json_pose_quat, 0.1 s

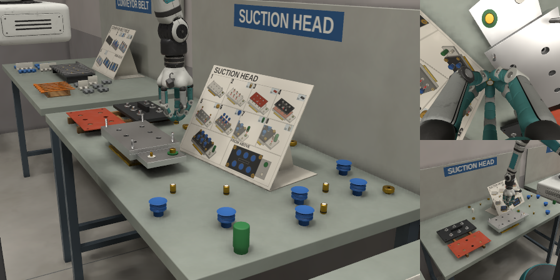R 516 77 141, 0 -1 -100, 0 100 -1, 10, tips 0 -13 146, 12 -4 146, 8 11 146, -8 11 147, -12 -4 146. Base. Camera -155 -1167 526, 51 80 -31, 84 -54 0
{"arm": {"position": [0.516, 0.077, 0.141], "rotation": [0.001, 0.002, 1.000, -0.005], "gripper": 0.010, "thumb": [0.000, -0.013, 0.146], "index": [0.012, -0.004, 0.146], "middle": [0.008, 0.011, 0.146], "ring": [-0.008, 0.011, 0.147], "little": [-0.012, -0.004, 0.146]}, "base": [0.000, 0.000, 0.000]}

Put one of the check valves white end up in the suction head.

{"arm": {"position": [0.507, 0.142, 0.145], "rotation": [0.000, 0.002, 1.000, -0.001], "gripper": 0.000, "thumb": [0.000, -0.003, 0.141], "index": [-0.001, 0.000, 0.138], "middle": [-0.001, -0.001, 0.138], "ring": [0.002, -0.002, 0.137], "little": [0.001, 0.000, 0.138]}}
